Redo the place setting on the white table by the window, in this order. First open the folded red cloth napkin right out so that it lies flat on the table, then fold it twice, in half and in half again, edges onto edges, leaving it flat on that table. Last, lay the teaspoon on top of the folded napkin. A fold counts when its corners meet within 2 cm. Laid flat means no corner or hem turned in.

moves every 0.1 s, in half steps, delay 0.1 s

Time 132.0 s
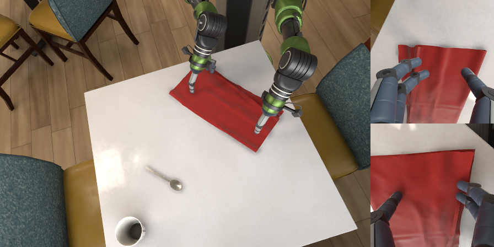C567 R490718386501600501561499579098t500436646i512551646m488550646e473668481 L545709338501600501437501422063t500562645i512474648m488490647e566669435

hold
L503514504i500501499
L505530507
L505540509
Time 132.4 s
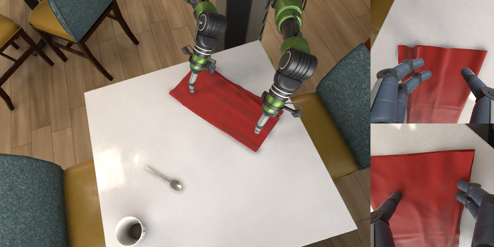C567 R490718386501600501561499579098t500436646i512552646m488550646e473668481 L545711338501600501437502422060t500562645i512477647m488492647e566669436

L503536506
L503530504
L502524502
L500520502
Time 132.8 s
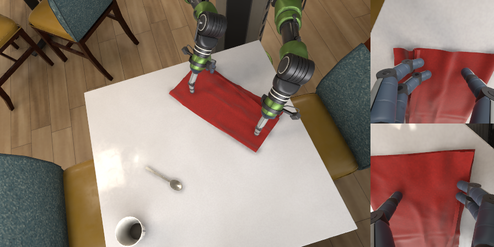C567 R490718386501600501561499579098t500436646i512551646m488550646e473668481 L546717339501600501437502422060t500562645i512477647m488492647e566669437

L500514502
hold
hold
L500508502
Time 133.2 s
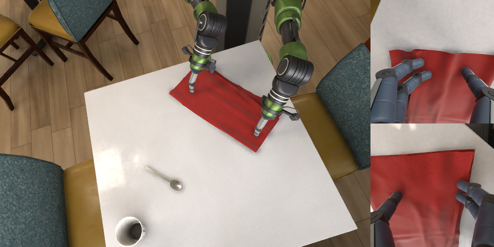C567 R490718386501600501561499579098t500436646i512551646m488550646e473668481 L546718339501600501437501422060t500562645i512477646m488492646e566669437

hold
hold
Li500482501
Li500477502
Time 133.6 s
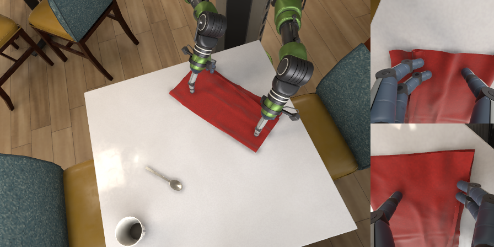C567 R490718386501600501561499579098t500436646i512551646m488550646e473668481 L546718339501600501437501422061t500562645i512475646m488492646e566669437

Li500477502
Li500477500
Li500479500
Li500482500
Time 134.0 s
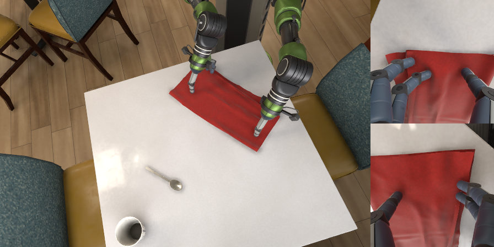C567 R490718386501600501561499579098t500436646i512551646m488550646e473668481 L545718338501600501437502422072t500562645i512455647m488492646e566669437

hold
hold
hold
hold
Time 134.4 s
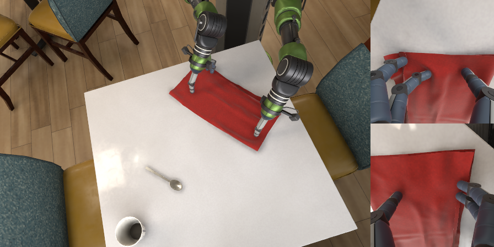C567 R490718386501600501561499579098t500436646i512551646m488550646e473668481 L545718338501600501437502422075t500562645i512448647m488492646e566669437

hold
Li500489500
hold
Li500490500
